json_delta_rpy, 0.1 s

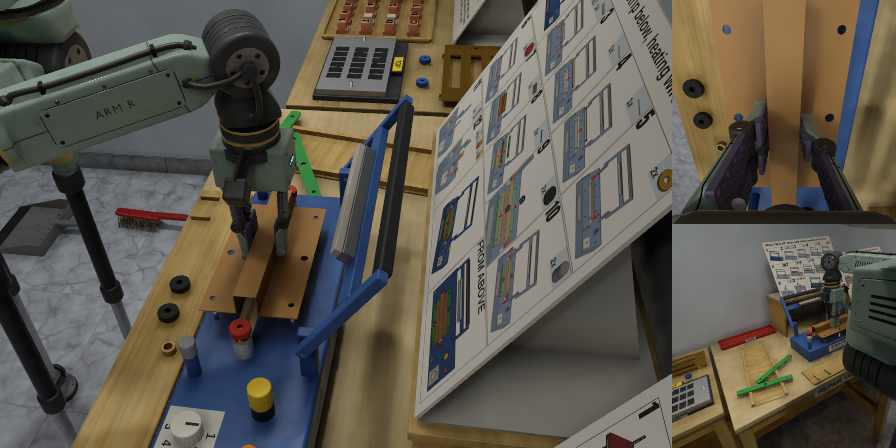R 599 -223 120, 0 0 -100, 100 -1 0, 26. Base. Camera 793 -822 660, -13 76 -64, 99 14 -4

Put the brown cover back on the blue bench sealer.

{"arm": {"position": {"x": -0.3, "y": -0.8, "z": -0.7}, "grip": 0.17}}
